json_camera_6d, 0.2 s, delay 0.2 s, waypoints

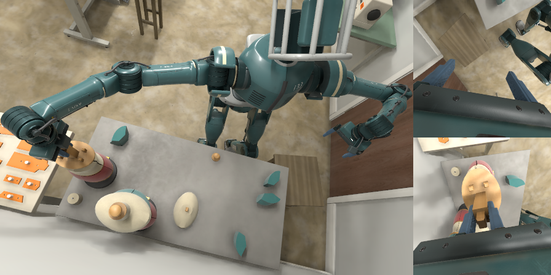R -444 38 687, -14 34 93, 12 -93 36, 24. L 552 31 929, -15 34 93, -61 -77 19, 106. Base. Camera 1835, 15 -34 -93
{"right": {"position": [-0.444, 0.038, 0.687], "rotation": [-0.983, -0.160, -0.089, 0.119, -0.926, 0.358], "gripper": 0.024}, "left": {"position": [0.552, 0.031, 0.929], "rotation": [-0.779, 0.538, -0.323, -0.610, -0.770, 0.186], "gripper": 0.106}, "base": [0.000, 0.000, 0.000]}

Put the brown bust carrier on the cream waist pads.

{"right": {"position": [-0.453, 0.043, 0.702], "rotation": [-0.982, -0.164, -0.097, 0.119, -0.926, 0.357], "gripper": 0.010}, "left": {"position": [0.552, 0.031, 0.928], "rotation": [-0.780, 0.538, -0.319, -0.608, -0.772, 0.184], "gripper": 0.106}, "base": [0.000, 0.000, 0.000]}
